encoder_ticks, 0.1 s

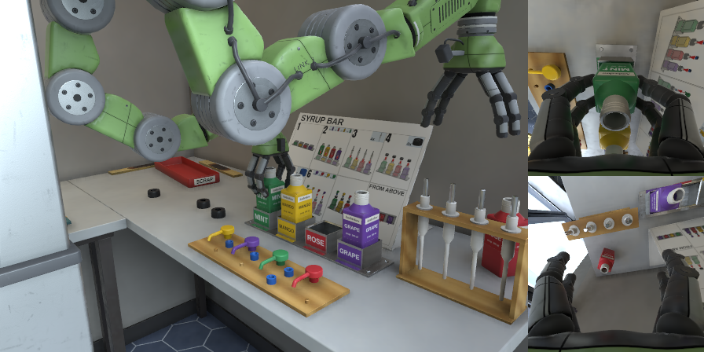R joints 12 19 83 17 105 165 11, 568 -304 1101, 0 0 -100, 16 99 0, 126, tips 18 -74 147, 18 74 147, -18 74 147, -18 -74 147. L joints -8 -10 55 67 120 147 -52, 488 142 903, -1 0 -100, 100 0 -1, 50, tips 18 33 146, 18 -33 146, -18 -33 146, -18 33 146. Torso joints 745. Base. Camera -190 -641 1220, 62 74 -27, 76 -65 -3
2188,2259,2989,2244,3238,3927,2176,126,18,-74,147,18,74,147,-18,74,147,-18,-74,147,1960,1930,2679,2811,3418,3724,1458,50,18,33,146,18,-33,146,-18,-33,146,-18,33,146,745,0,0,2048

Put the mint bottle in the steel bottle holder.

2188,2259,2989,2244,3238,3927,2176,126,18,-74,147,18,74,147,-18,74,147,-18,-74,147,1961,1928,2681,2815,3418,3724,1458,50,18,34,146,18,-34,146,-18,-34,146,-18,34,146,745,0,0,2048
